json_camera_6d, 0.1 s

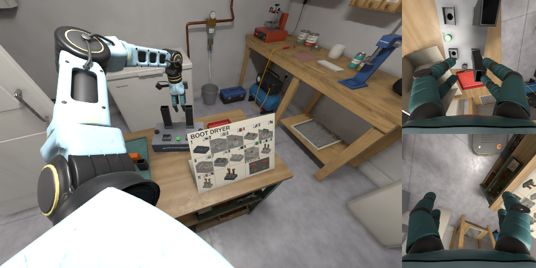R 414 201 209, 0 67 75, -74 -50 45, 112, tips 19 -66 131, 19 66 131, -19 66 131, -19 -66 131. L -101 -143 728, 6 65 75, -5 -75 66, 45, tips 19 31 131, 19 -31 131, -19 -31 131, -19 31 131. Base. Head 42 48. Camera 704, 0 -67 -75
{"right": {"position": [0.414, 0.201, 0.209], "rotation": [-0.671, 0.552, -0.495, -0.742, -0.501, 0.447], "gripper": 0.112, "thumb": [0.019, -0.066, 0.131], "index": [0.019, 0.066, 0.131], "middle": [-0.019, 0.066, 0.131], "ring": [-0.019, -0.066, 0.131]}, "left": {"position": [-0.101, -0.143, 0.728], "rotation": [-0.997, 0.076, 0.017, -0.046, -0.753, 0.657], "gripper": 0.045, "thumb": [0.019, 0.031, 0.131], "index": [0.019, -0.031, 0.131], "middle": [-0.019, -0.031, 0.131], "ring": [-0.019, 0.031, 0.131]}, "base": [0.000, 0.000, 0.000], "head": [0.734, 0.839]}

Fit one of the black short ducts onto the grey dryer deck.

{"right": {"position": [0.413, 0.201, 0.209], "rotation": [-0.671, 0.554, -0.493, -0.742, -0.500, 0.447], "gripper": 0.112, "thumb": [0.019, -0.066, 0.131], "index": [0.019, 0.066, 0.131], "middle": [-0.019, 0.066, 0.131], "ring": [-0.019, -0.066, 0.131]}, "left": {"position": [-0.130, -0.098, 0.696], "rotation": [-0.998, 0.060, -0.015, -0.055, -0.747, 0.662], "gripper": 0.045, "thumb": [0.019, 0.029, 0.131], "index": [0.019, -0.029, 0.131], "middle": [-0.019, -0.029, 0.131], "ring": [-0.019, 0.030, 0.131]}, "base": [0.000, 0.000, 0.000], "head": [0.734, 0.839]}
